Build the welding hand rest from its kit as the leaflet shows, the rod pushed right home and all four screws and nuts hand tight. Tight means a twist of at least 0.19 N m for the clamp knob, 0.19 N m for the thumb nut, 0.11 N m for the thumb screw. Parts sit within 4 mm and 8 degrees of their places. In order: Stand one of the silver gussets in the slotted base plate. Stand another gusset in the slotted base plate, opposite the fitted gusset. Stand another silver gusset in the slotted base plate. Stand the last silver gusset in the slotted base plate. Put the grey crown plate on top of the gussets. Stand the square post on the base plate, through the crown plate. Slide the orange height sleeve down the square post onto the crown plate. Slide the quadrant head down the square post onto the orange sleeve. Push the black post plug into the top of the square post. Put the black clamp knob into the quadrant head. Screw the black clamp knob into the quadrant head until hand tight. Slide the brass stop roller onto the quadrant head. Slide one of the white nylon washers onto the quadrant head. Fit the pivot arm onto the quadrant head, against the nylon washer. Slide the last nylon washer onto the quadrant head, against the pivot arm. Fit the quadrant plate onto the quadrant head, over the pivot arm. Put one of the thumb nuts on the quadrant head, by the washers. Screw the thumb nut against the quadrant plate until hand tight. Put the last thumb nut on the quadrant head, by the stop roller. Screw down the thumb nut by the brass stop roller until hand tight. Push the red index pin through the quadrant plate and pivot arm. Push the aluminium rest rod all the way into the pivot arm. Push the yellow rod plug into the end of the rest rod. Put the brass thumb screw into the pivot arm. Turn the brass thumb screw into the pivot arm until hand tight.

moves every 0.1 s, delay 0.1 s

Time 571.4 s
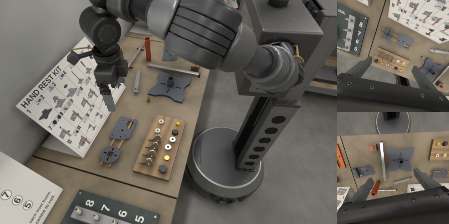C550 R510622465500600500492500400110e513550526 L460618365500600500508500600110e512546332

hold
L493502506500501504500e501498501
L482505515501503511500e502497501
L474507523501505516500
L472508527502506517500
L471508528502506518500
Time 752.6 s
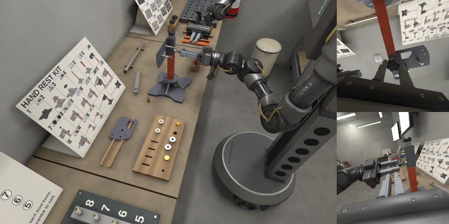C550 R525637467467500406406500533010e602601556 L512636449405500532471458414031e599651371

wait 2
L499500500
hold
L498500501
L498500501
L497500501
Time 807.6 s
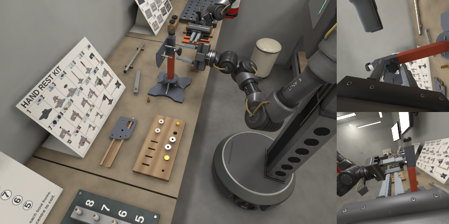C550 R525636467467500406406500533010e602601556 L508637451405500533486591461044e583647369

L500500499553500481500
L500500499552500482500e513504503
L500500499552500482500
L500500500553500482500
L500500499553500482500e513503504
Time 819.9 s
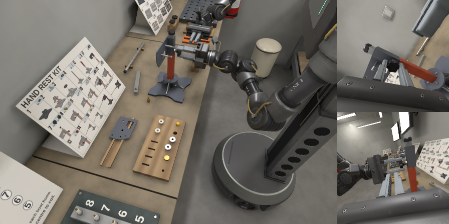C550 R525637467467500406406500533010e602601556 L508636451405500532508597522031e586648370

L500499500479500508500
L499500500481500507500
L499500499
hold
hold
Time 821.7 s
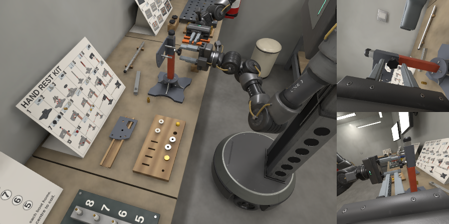C550 R525637468467500406406500533010e602601556 L513636449406500533501600501046e588649367

L495500470493499503500
L492502472493500503500
L494502482
L498500492
hold
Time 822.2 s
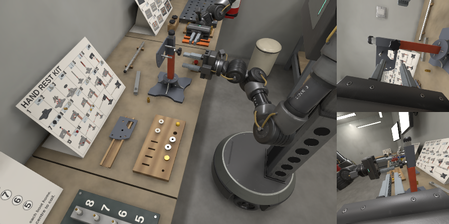C550 R525637467467500406406500533010e602601556 L513637436405500533497600492040e587647354

hold
hold
L497503494494504501496
L494505488489508503500
L491507483486511504500
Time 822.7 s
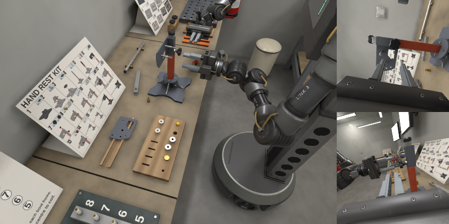C550 R525637468467500406406500533010e602601556 L513637436406500534496599490036e587647353

L490507484486511504500
L490508484486511504500
L490508486486512504500
L491508485485512504500
L492507484485511503500
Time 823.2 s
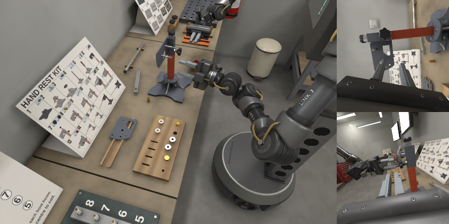C550 R525637467467500406406500533010e602601556 L509640428414504550486594469036e577636332

L492507483486511503500
L491507484486511504503
L491510489485512504500
L491513495485512503500
L491514497485512503495e481474488
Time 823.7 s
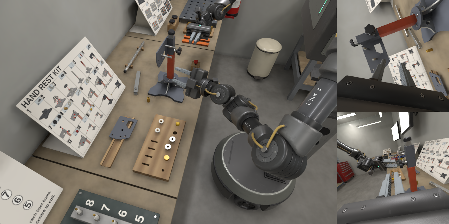C550 R525636467467500406406500533010e602601556 L505644421424513563473583451039e569622317

L491514497485512504500
L491514497485512504500
L491515497485512504500
L491514496485511504500
L492514496485511503500
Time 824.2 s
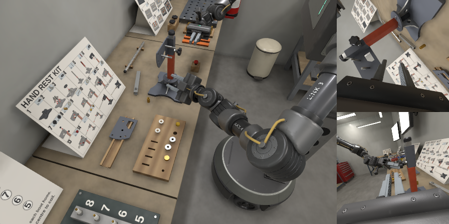C550 R525637467467500406406500533010e602601556 L500651419436525573457566439034e561611312

L492515495485512503500
L492515495485512503500
L491516495485512504500
L491516495485511504500
L490516495485512504500
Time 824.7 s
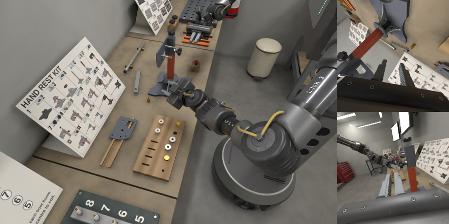C550 R525637467467500406406500533010e602601556 L496659417448540576441547434034e555604312

L491515495485512503500
L490515494485512503500
L490515495485511503500
L488517500486510504500
L484517506487510504500
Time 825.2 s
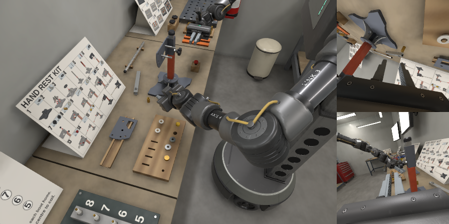C550 R525637467467500406406500533010e602601556 L491667414460556573426527438034e548599316

L482520510487509503500
L481519511488509503500
L482520511488509503500
L482519510488509503500
L482519510488509503500
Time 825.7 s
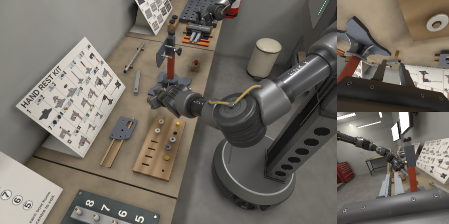C550 R525637467467500406406500533010e602601556 L483676418468568566416510447034e540599329

L482518510488508503500
L488512506492505502500
L495505503
hold
L501499499500500500500
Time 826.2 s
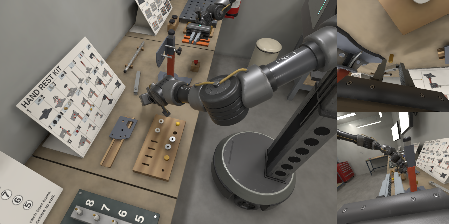C550 R525637468467500406406500533010e602601556 L476683422472576558410500456034e534598343

hold
L499504505500500500496
L498511513
L498515517499500500500
L498514514
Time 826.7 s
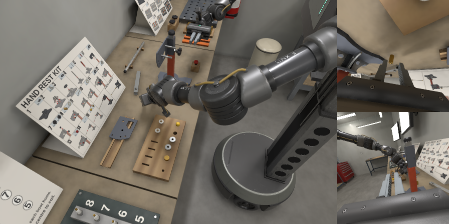C550 R525636467467500406406500533010e602601556 L476684424472576558410500456030e534599345

L498510508
L499505503
hold
hold
L500500500
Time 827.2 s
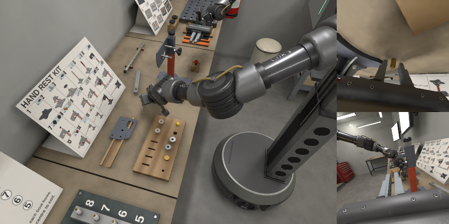C550 R525636467467500406406500533010e602601556 L475689428472577557410500456030e533602351

L500500500500500500494
L500501501
L499501502501500500500
L499501501501500500494
hold
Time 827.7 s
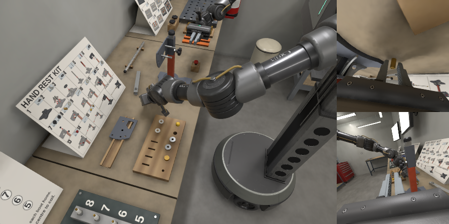C550 R525637467467500406406500533010e602601556 L475689428472577558410500456019e534602352

L500500500500500500494
hold
L501500500500500500496
hold
L500500500500500500496
L500500500500500500504
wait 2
L500491496
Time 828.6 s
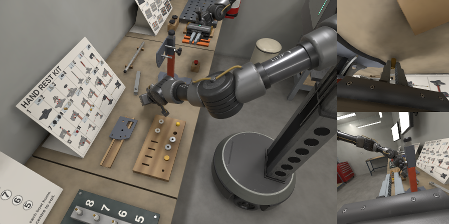C550 R525637467467500406406500533010e602601556 L475689428472576558410500456012e534602352

L501483491500499501500
L505480483504497504500
L512484478508496507500
L516485472510495509500
L517484473511494510500
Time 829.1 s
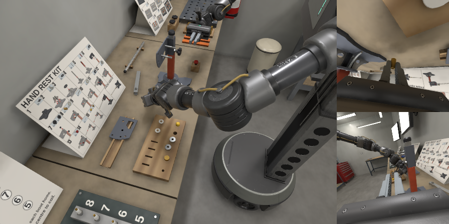C550 R525637468467500406406500533010e602601556 L477682422465571561412497452012e536601340

L516483481511493511500
L515483492512493512500
L514482498512493512500
L514482499512493512500
L515482498512493511500e518512487
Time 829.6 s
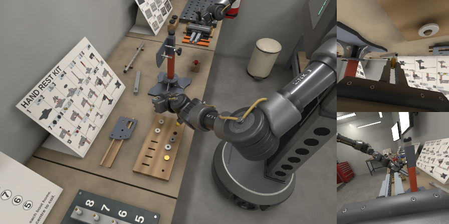C550 R525637467467500406406500533010e602601556 L485674415446551567419491442012e548605322

L515482497512493511500
L516482497512493512500
L516483497512493512500
L516483497512493512500
L515482497512493512500
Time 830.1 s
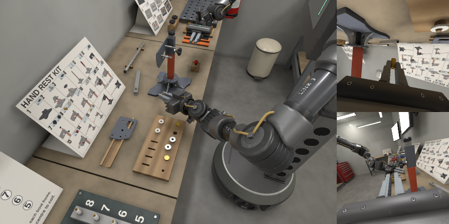C550 R525636467467500406406500533010e602601556 L492665414431527567428490431012e556611317

L513481501512493512500
L511480504512492513500
L510480507512492513500
L510480507512492513500
L510479507512492512500
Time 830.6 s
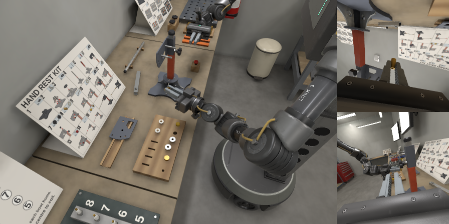C550 R525637467467500406406500533010e602601556 L498656414421500561439490421012e565622321

L511480506512492512500
L511481506513493512500
L511481507513493513500
L512481507512492512500
L512480507512492512500e521524532
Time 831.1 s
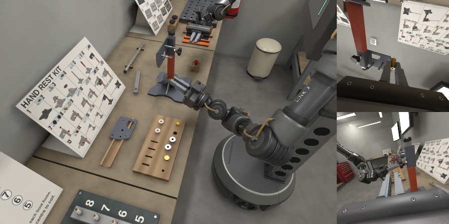C550 R525636467467500406406500533010e602601556 L503646418417472548451497413012e572634332

L510481510512493512500e524524535
L507481513512493512500e524523541
L506482516511493511500e521520546
L506483517511493511500e520517549
L506483517511493511500e520514552
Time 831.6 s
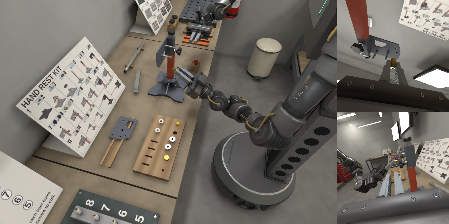C550 R525636467467500406406500533010e602601556 L507637423420448530462505408012e582645350

L505484515511493511500
L504489509507495507500
L502496504
hold
hold
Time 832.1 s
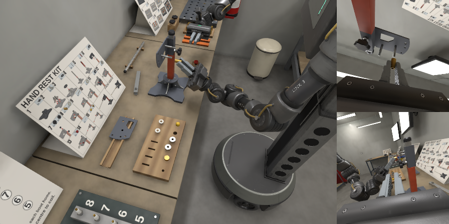C550 R525637468467500406406500533010e602601556 L509632429425436517468512406012e588648369

hold
L498495500e503501497
L496491500
L494490499
L493494500e500501500
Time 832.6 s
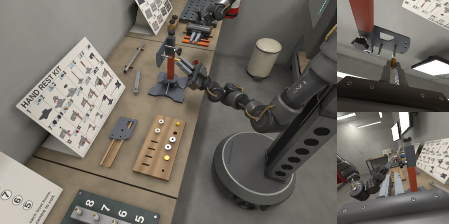C550 R525637468467500406406500533010e602601556 L507630428425436517468512406012e588649368

hold
hold
hold
hold
hold
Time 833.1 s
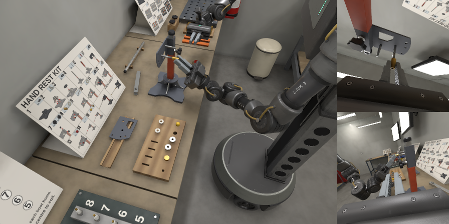C550 R525636468467500406406500533010e602601556 L506629429425436517468512406012e588649368

hold
L499500501
L499500502
hold
hold
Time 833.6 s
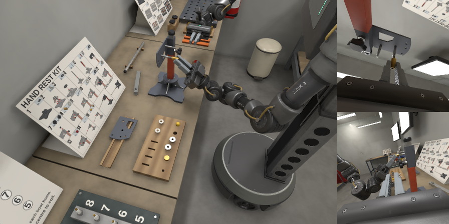C550 R525637467467500406406500533010e602601556 L506629429425436517468512406012e588649368

hold
L499500501
L498500501
L497499502
L497499501
L497499501
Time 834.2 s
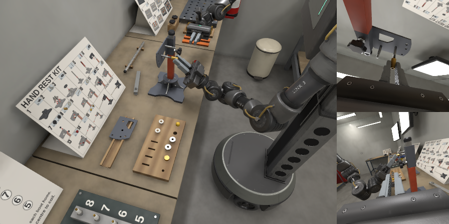C550 R525636467467500406406500533010e602601556 L505629429425436517468512406012e588649369

L497500501
L497499501
L497499501
hold
hold
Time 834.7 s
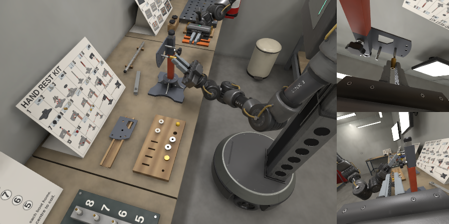C550 R525637467467500406406500533010e602601556 L503629430425436517468512406012e587648370

hold
L497500501
L493499503
L490500503
L490500503
L491500503
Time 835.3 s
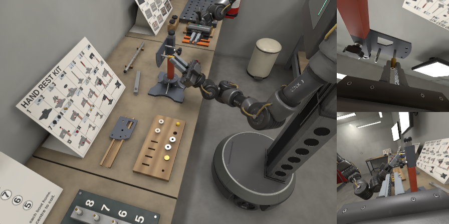C550 R525636467467500406406500533010e602601556 L501629431425436517468512406012e586648372

L491500504
L491500504
L491500503
L493500502
L495500501
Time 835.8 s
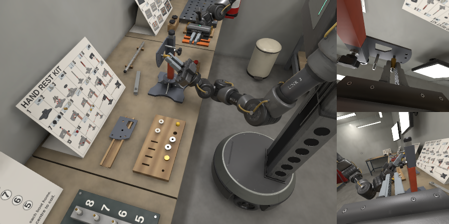C550 R525636467467500406406500533010e602601556 L497629432425436517468512406012e583647376

L497500501
L498500501
hold
hold
hold
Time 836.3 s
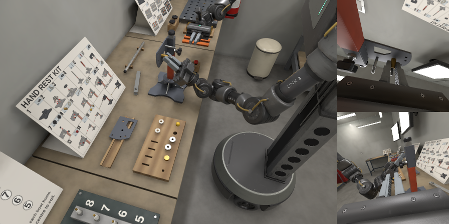C550 R525637467467500406406500533010e602601556 L495629433425436517468512406012e582646377

L500500500500500500514
hold
hold
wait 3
L506500498
L517500494
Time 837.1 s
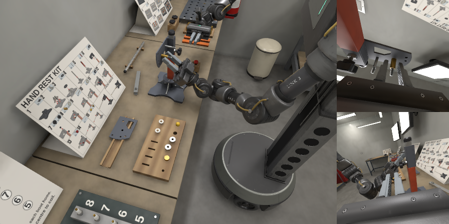C550 R525637467467500406406500533010e602601556 L495629433425436517468512406026e582646377

L526500491
L529500489
L524501491
hold
hold
